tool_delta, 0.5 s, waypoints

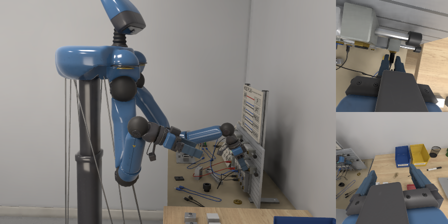R 109 338 1176, 92 37 12, 13 0 -99, 94. L 419 577 1700, 45 89 0, 0 0 -100, 19. Base. Camera 785, 1 17 99, 100 -3 0

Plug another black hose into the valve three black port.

R472449523518494492460 L501499449 B500500500
